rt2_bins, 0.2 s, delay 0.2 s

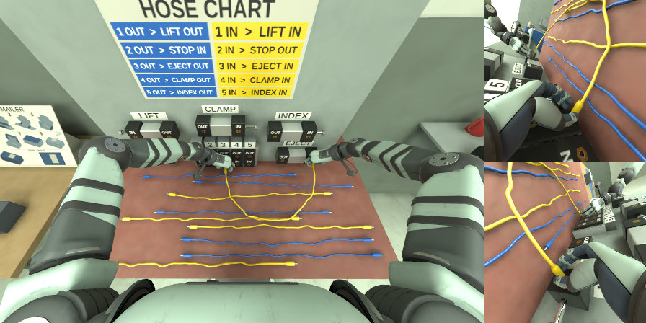R 578 -315 899, 31 -1 -95, 5 100 0, 11, tips 8 25 104, 21 48 105, 9 50 105, -9 36 47. L 575 78 866, 30 -1 -95, 3 100 0, 17, tips 13 -25 104, 21 -54 105, 5 -54 105, -8 -34 54. Base. Head 0 54. Camera 130 -1 1546, 58 0 -81, 0 -100 0

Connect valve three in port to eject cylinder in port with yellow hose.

0 127 128 128 128 127 129 187 130 129 128 128 130 128 127 129 128 128 127 131 128 128 128 128 124 130 194 128 128 128 128 128 128 128 129 129 128 128 128 128 128 128 128 128
